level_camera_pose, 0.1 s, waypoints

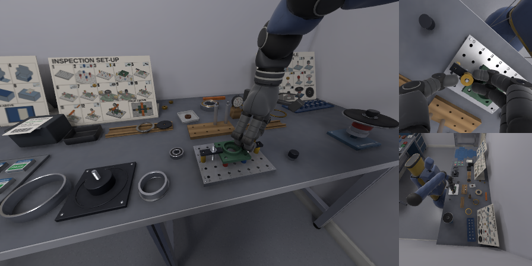R 158 256 326, 0 100 0, -71 0 -71, 26, tips 0 -25 159, 15 23 160, -15 23 160. Base. Head -3 34. Camera 317, 0 56 83, 100 0 0
R540564332500600500429500429026t500500500i500500500m500500500 B500500500 E500500

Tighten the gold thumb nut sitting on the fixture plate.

R539564332500600500484500401026
